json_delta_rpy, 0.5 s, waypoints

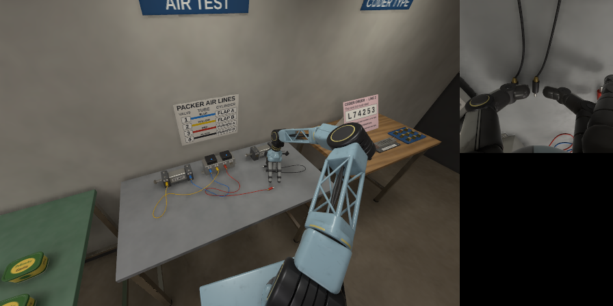R 784 -306 26, -1 11 -99, -98 18 3, 22, tips 0 -24 158, 30 125 157, 0 22 160, -30 125 157. Base. Camera 22 181 915, 73 -19 -65, -26 -97 0

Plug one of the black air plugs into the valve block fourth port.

{"arm": {"position": {"x": -7.6, "y": 2.8, "z": -13.7}, "rotation": {"roll": 0.0, "pitch": 0.0, "yaw": -0.5}, "thumb": {"thumb_x": 0.0, "thumb_y": 0.1, "thumb_z": 0.1}, "index": {"index_x": 0.0, "index_y": -0.1, "index_z": 0.1}, "middle": {"middle_x": 0.0, "middle_y": 0.4, "middle_z": 0.1}, "ring": {"ring_x": 0.0, "ring_y": 0.9, "ring_z": 0.0}}}
